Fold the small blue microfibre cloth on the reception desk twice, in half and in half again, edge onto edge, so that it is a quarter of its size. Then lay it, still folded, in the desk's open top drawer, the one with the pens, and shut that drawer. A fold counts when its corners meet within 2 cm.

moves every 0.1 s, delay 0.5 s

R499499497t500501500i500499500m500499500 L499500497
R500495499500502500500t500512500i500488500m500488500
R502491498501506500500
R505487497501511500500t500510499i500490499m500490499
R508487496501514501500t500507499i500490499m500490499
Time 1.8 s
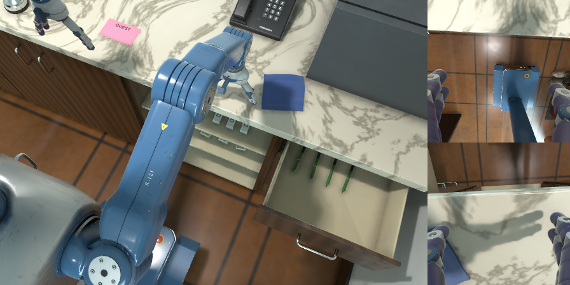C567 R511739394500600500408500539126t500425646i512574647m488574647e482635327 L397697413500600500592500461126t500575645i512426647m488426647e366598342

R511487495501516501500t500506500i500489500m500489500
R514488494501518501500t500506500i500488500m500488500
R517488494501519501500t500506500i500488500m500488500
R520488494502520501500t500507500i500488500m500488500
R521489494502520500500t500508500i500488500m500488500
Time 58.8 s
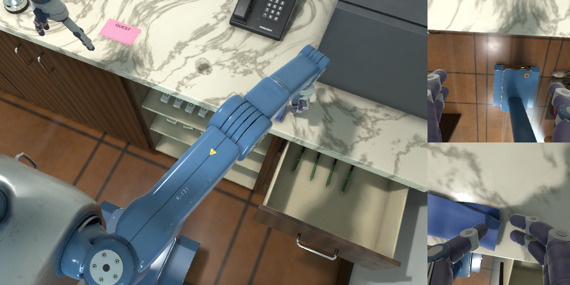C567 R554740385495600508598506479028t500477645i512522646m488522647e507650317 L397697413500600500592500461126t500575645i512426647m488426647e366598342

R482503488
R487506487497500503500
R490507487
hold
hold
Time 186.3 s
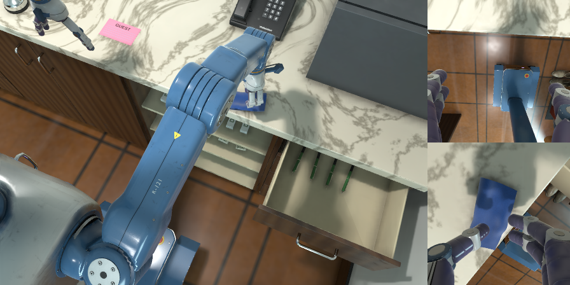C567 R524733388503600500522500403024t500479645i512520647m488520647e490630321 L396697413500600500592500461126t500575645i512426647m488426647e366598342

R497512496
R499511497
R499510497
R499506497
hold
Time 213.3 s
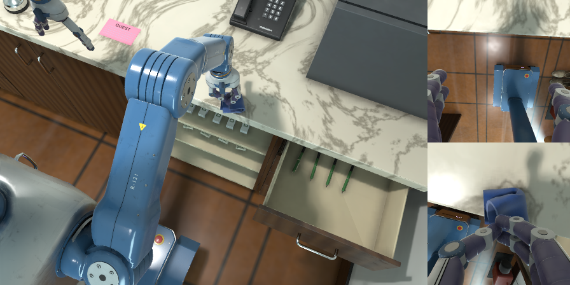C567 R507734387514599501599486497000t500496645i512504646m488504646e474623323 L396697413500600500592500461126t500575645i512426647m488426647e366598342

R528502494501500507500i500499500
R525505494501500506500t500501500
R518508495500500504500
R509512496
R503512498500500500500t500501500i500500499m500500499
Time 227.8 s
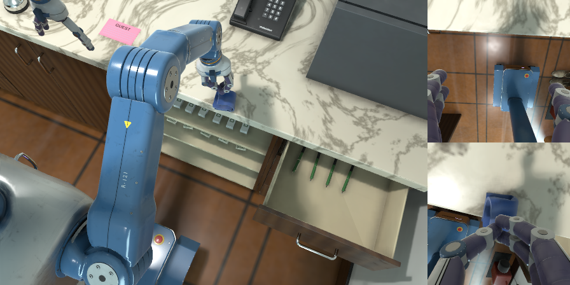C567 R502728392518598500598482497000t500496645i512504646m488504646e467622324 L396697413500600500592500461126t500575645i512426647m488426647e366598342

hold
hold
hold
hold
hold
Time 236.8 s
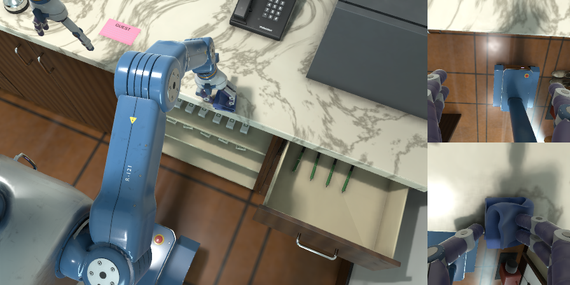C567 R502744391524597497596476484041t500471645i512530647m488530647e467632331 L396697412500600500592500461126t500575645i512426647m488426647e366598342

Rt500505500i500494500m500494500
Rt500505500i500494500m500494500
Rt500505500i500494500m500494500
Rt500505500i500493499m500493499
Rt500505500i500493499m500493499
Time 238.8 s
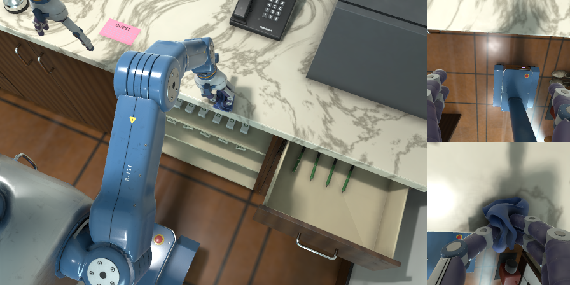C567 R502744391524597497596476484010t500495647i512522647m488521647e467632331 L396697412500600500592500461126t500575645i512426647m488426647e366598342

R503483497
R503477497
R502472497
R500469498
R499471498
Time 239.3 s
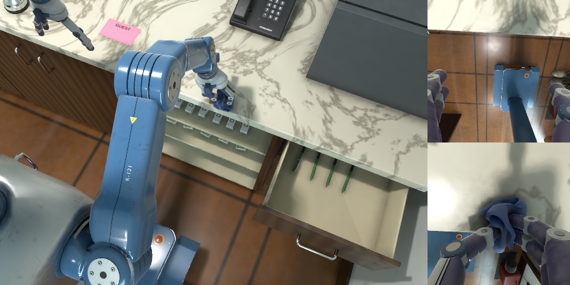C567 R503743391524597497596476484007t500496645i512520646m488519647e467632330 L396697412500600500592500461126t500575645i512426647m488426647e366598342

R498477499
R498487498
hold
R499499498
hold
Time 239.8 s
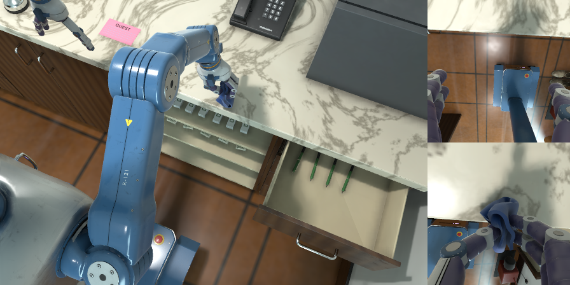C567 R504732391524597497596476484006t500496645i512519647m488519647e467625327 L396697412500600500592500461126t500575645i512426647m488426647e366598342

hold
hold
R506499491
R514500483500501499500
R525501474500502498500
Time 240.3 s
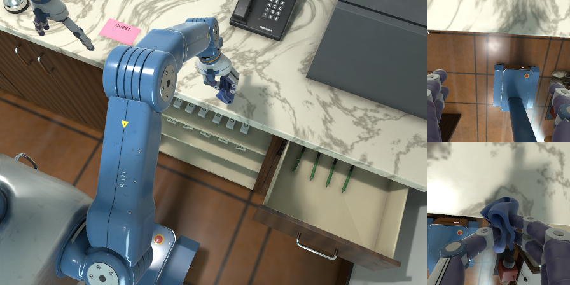C567 R504726391524597497596476484006t500496645i512519647m488519647e466622325 L396697413500600500592500461126t500575645i512426647m488426647e366598342

R533501467499503497500
R538502463499504497500
R540502460499504497500
R541502460499503496500
R541502459499503496500
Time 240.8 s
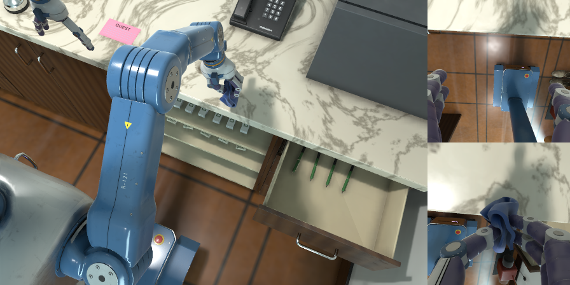C567 R508726387524597497596476483006t500496645i512519647m488519647e468621323 L396697413500600500592500461126t500575645i512426647m488426647e366598342

R542501459499504496500
R541501458498504496500
R542501457498504495500
R541502458498504495500
R542502457498505496500
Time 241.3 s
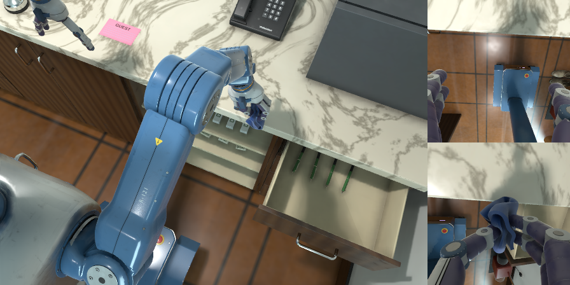C567 R528728369528596494593472478006t500496645i512519647m488519647e484616314 L396697413500600500592500461126t500575645i512426647m488426647e366598342

R542501457498505496500
R542501455498504495500
R541500455498504495500
R541500454497505496500
R541500455497505496500
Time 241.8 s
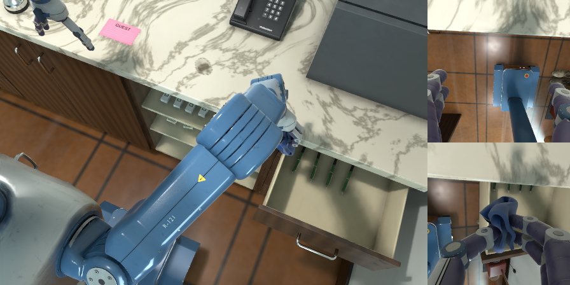C567 R549730349532594491590467473006t500496645i512519647m488519647e504617297 L396697413500600500592500461126t500575645i512426647m488426647e366598342

R540502456498505496500
R539506456498505495500
R533517460
R525529468498502498500
R515540478
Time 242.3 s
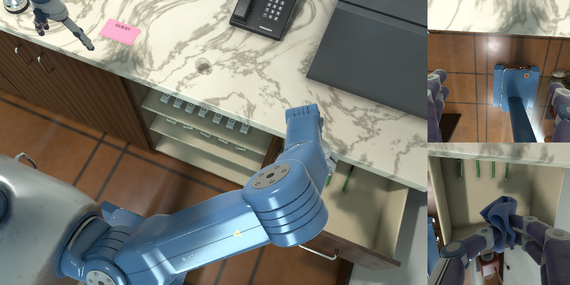C567 R570731329536592487587461468006t500496645i512519647m488519647e521625275 L396697412500600500592500461126t500575645i512426647m488426647e366598342

R506545488
R500546494
R498545495500501499500
R498543495
R499541494
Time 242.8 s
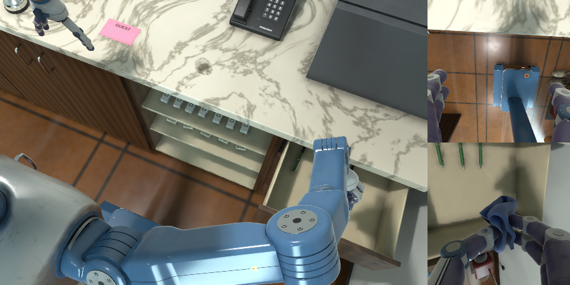C567 R587741313539590484583457465006t500496645i512519647m488519647e529638262 L396697412500600500592500461126t500575645i512426647m488426647e366598342

R499539494
R499538495
R497536496
R495533496
R493527497
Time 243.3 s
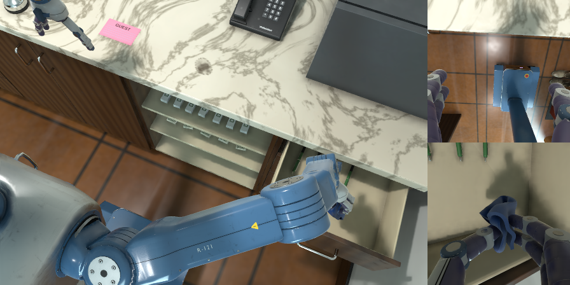C567 R589766313540590483583456464006t500496645i512519647m488519647e529648279 L396697413500600500592500461126t500575645i512426647m488426647e366598342

R491519498
R489514498
R489511498
R490508499
R490506498
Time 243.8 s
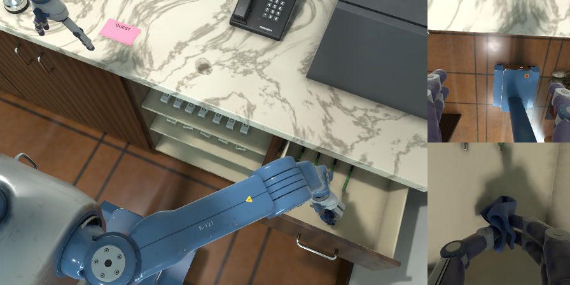C567 R589786313540590483583457464006t500496645i512519647m488519647e527664292 L396697413500600500592500461126t500575645i512426647m488426647e366598342

R492501496
R495498495
hold
hold
hold
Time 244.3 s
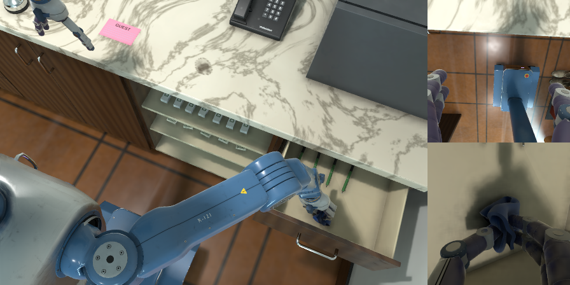C567 R585795314540590483583457464006t500496645i512519647m488519647e524672298 L396697413500600500592500461126t500575645i512426647m488426647e366598342

hold
R497495495
hold
hold
hold
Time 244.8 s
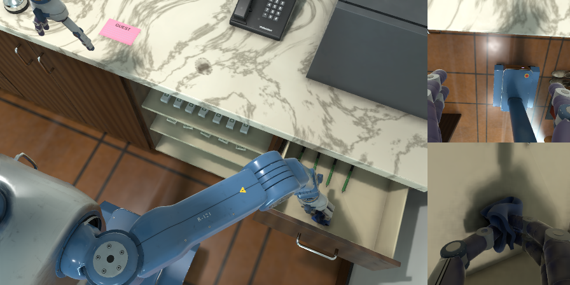C567 R585796314540590483583457464006t500496645i512519647m488519647e524673298 L396697412500600500592500461126t500575645i512426647m488426647e366598342

R496496496t500506497i500494498m500493498
R494497497t500495499i500499499m500498499
R493497497t500482501i500504500m500504500
R493497496t500479500i500506500m500506499
R494496496t500481500i500506500m500507500
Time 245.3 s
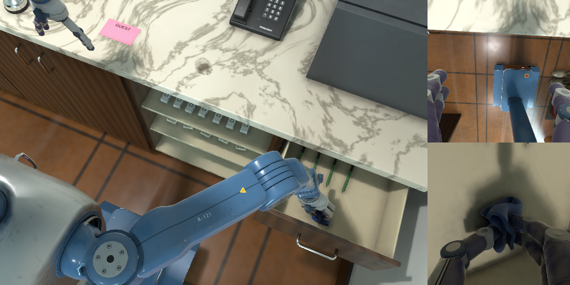C567 R585795314540590483583457464006t500496645i512519647m488519647e524673298 L396697412500600500592500461126t500575645i512426647m488426647e366598342

R494496497t500491500m500504500
R493497497t500498500
R493497496
R494496496
R493495496
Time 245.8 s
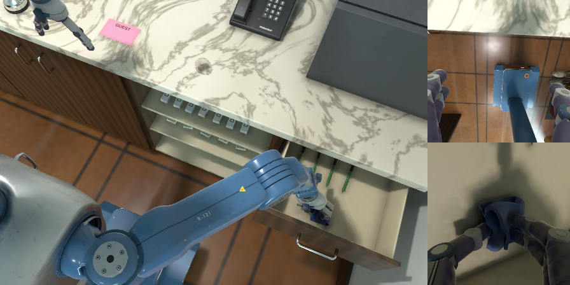C567 R584796315540590483583457464027t500478646i512523646m488523646e523673299 L396697413500600500592500461126t500575645i512426647m488426647e366598342

R492494497
R491492498
R491490498
R490490497
R491489497
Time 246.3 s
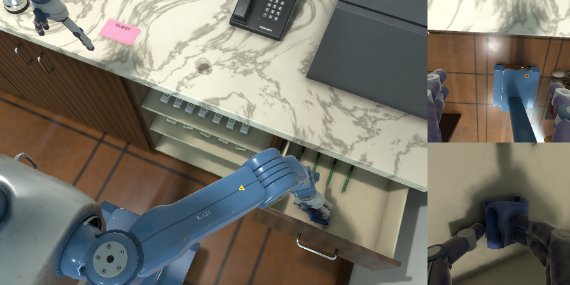C567 R582796316540590483583457464035t500474645i512525646m488525647e523672300 L396697413500600500592500461126t500575645i512426647m488426647e366598342

R491487497
R494483496
R498477494500500500500
R504471493502500504500
R509467493503500509500
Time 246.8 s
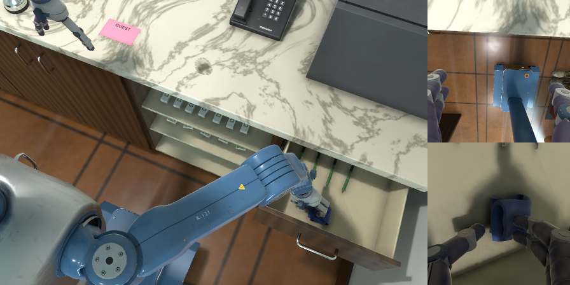C567 R579793317540590483583457464035t500474645i512525646m488525647e523669300 L396697413500600500592500461126t500575645i512426647m488426647e366598342

R510469493504501511500
R509474494504500510500
R504484494502500506500
hold
hold
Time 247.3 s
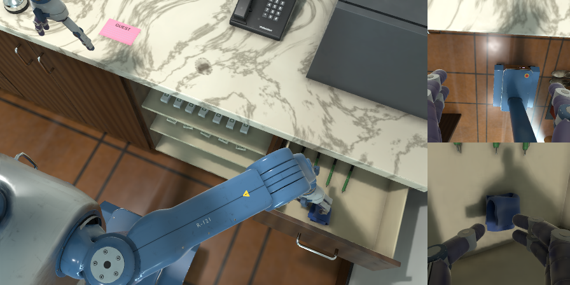C567 R579783317536592485584461464035t500474645i512525646m488525647e525660295 L396697413500600500592500461126t500575645i512426647m488426647e366598342

hold
R496487493500500500500t500506500i500495500m500494500
R494475491501500502500t500512500i500489500m500488500
R492461488502501504500t500512500i500489500m500488500
R489451486502501505500t500502500i500495500m500496500
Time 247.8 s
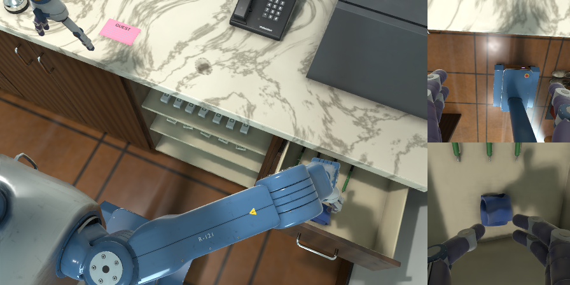C567 R583776317525596490589473462035t500474645i512525646m488525647e529655286 L396697412500600500592500461126t500575645i512426647m488426647e366598342

R484450485501502507500t500504499i500497499m500497499
R479455485500504509500t500503500i500496500m500496500
R474465487498508512500t500503499i500499500m500498499
R471475489496511515500t500505498i500497499m500496499
R468482490495513516500t500501500i500500501m500499500
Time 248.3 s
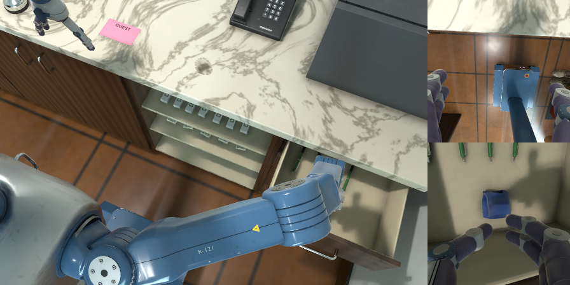C567 R581765316521597492589477461014t500484646i512516646m488515647e530649277 L397697413500600500592500461126t500575645i512426647m488426647e366598342

R466484491495513516500t500503500i500498500m500498500
R463485492495512516500t500505499i500496499m500496499
R462485493495511517500t500499500i500499499m500500501
R461484494496511517500t500502499i500497499m500498499
R460484495496511518500t500497502i500500501m500502501
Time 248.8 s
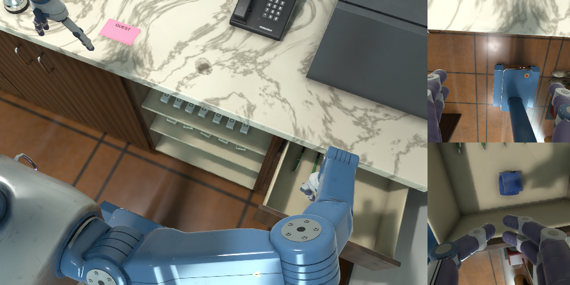C567 R570748313502599490587494452007t500488644i512513646m488511646e530643259 L396697412500600500592500461126t500575645i512426647m488426647e366598342

R460484495496510518500
R460484496496509519500i500501501
R460485497497508519500t500499500
R460486497497508519500
R459488496496508519500
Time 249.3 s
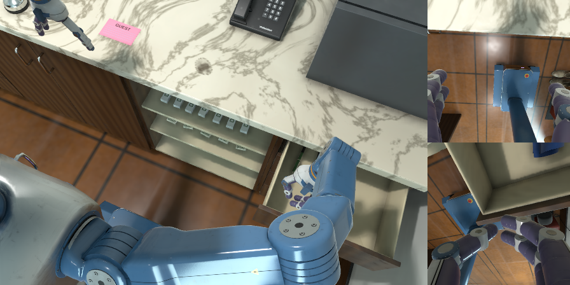C567 R551742313472595486575512435002t500490644i512510645m488509646e529640260 L396697412500600500592500461126t500575645i512426647m488426647e366598342

R459491495496508519500
R459494495496509518500
R460498494496509518500
R461504492496510517500
R462509490495511516500
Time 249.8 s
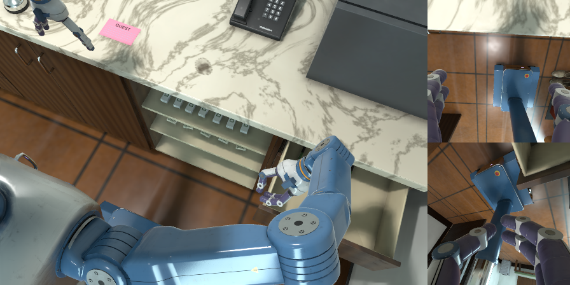C567 R532736315444582487560529426006t500488645i512511646m488511647e529640261 L396697413500600500592500461126t500575645i512426647m488426647e366598342

R463513488494512515500
R465515487493513514500
R468517486492514512500
R471517486491515511500
R475516486491515510500
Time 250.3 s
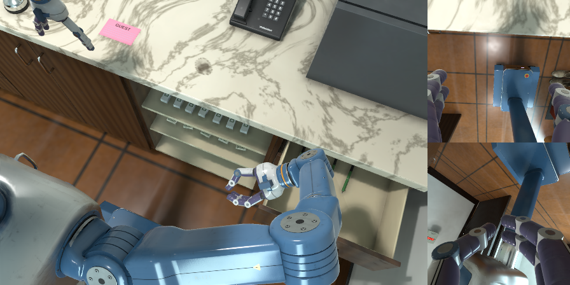C567 R511735315420560492538539416006t500488645i512511646m488511647e530643262 L396697413500600500592500461126t500575645i512426647m488426647e366598342

R479515487491515508500
R482515488490515508500
R485513489490515508500
R489512490490515507500
R492511491490516506500
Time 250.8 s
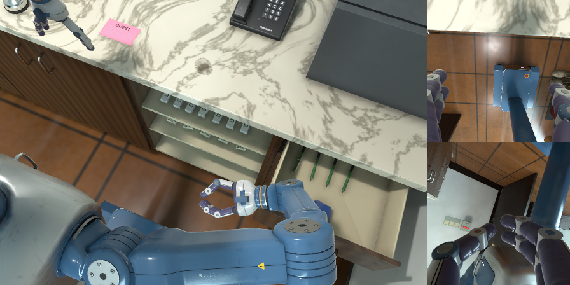C567 R492745311408537508505532405006t500488645i512511646m488511647e533653261 L396697413500600500592500461126t500575645i512426647m488426647e366598342

R495510492490516506500
R498509492490515506500
R500509493490516506500
R502509495491516506500
R505510495491516506500
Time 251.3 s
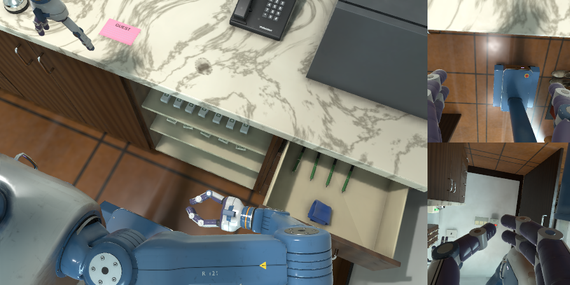C567 R484753309408527528476514404006t500488645i512511646m488511647e534661260 L396697413500600500592500461126t500575645i512426647m488426647e366598342

R508510495491516505500
R510509496491517505500
R513510496491518504500
R516511496492518504500
R518511496492518504500
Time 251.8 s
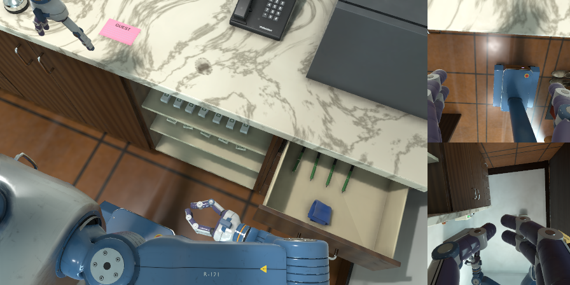C567 R483759307415523547451496413006t500488645i512511646m488511647e534667257 L396697412500600500592500461126t500575645i512426647m488426647e366598342

R520511495493517503500
R522511494494518502500
R524510494494519502500
R527511493494519501500
R529510492495519501500
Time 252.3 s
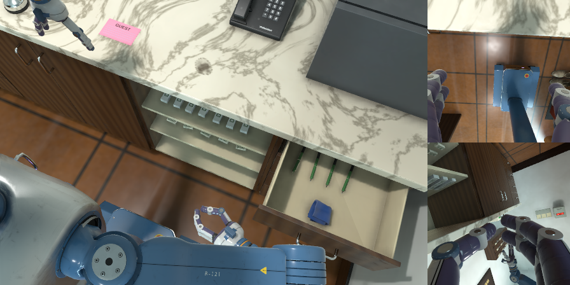C567 R489766307430525567429479433006t500488645i512511646m488511647e534672255 L396697412500600500592500461126t500575645i512426647m488426647e366598342

R531510490495519500500
R532509489496519499500
R534507488497519497500
R536507486498520496500
R536506485498519496500
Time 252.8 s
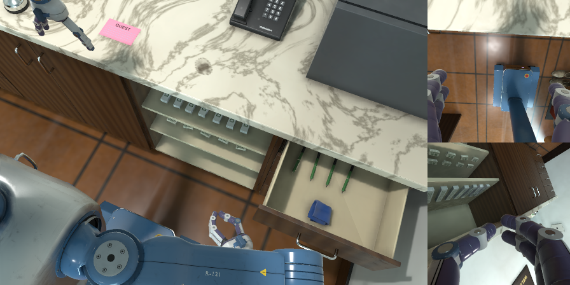C567 R504774305456532584412469465006t500488645i512511646m488511647e534675253 L396697412500600500592500461126t500575645i512426647m488426647e366598342

R535507485498519496500
R533506486498517497500
R526505489498514497500
R518503493499510498500
R508501496
